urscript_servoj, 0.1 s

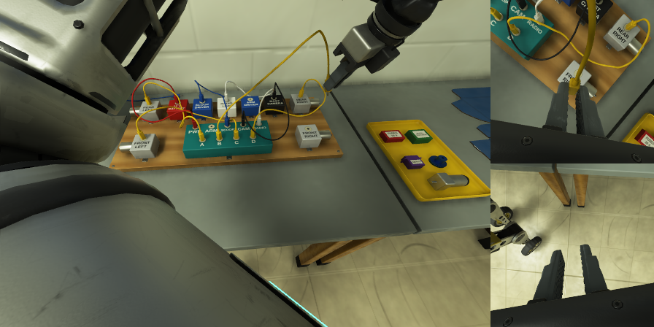R joints 87 93 -75 111 -75 87 143, 363 -395 201, 16 25 -95, 84 -54 0, 21. L joints 117 9 -116 72 103 -93 124, 529 106 232, 14 37 -92, 93 -37 0, 11. Torso joints 445. Base. Head 35 53. Camera 100 42 450, 49 35 -80, 58 -82 0
servoj([1.5157, 1.6204, -1.3101, 1.9420, -1.3041, 1.5172, 2.4897]) # right
rq_move(206) # right
servoj([2.0383, 0.1575, -2.0263, 1.2649, 1.7960, -1.6172, 2.1635]) # left
rq_move(230) # left
set_torso([0.445])
set_base([0.000, 0.000, 0.0000])
set_head([0.6147, 0.9294])

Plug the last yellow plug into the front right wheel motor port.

servoj([1.5152, 1.6208, -1.3105, 1.9411, -1.3031, 1.5167, 2.4883]) # right
servoj([1.9606, 0.0600, -2.1167, 1.1833, 1.6840, -1.6054, 2.1901]) # left
rq_move(255) # left
set_head([0.6134, 0.9294])
